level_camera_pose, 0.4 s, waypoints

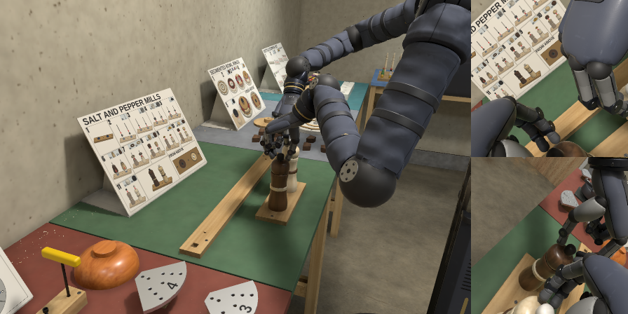R 174 401 1068, 0 100 1, -31 1 -95, 27, tips 15 26 124, 23 68 125, 6 67 125, -10 40 65, -22 40 58. L 128 400 955, 0 100 1, 88 0 -47, 27, tips 15 -26 124, 24 -68 125, 6 -67 125, -10 -40 65, -22 -40 58. Base. Camera 579, 1 39 92, 100 -2 0
R543600517500600501469501405027t500500500i500500500m500500500r500500500l500500500 L532600489500600501588500453027t500500500i500500500m500500500r500500500l500500500 B500500500

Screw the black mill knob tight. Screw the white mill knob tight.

R543600517500600500490500400026l501500501 L532600489500600500596500473026r500500501l501501502
